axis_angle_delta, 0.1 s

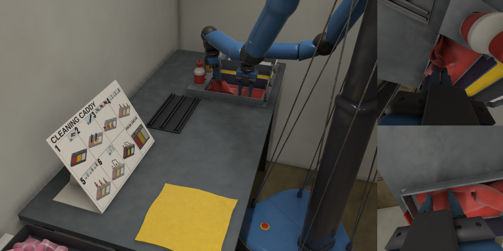R 416 79 867, 0 0 -100, 76 65 0, 39. L 528 166 926, -13 -18 -98, 79 -61 1, 8. Base. Camera -764 1094 1708, 71 -42 -56, -51 -86 0

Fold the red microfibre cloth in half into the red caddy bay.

right position: 0.1 0.1 -0.9; rotation: 0.74 -0.67 -0.10 0.1
left position: 0.0 0.0 0.0
base: 0.0 0.0 0.0
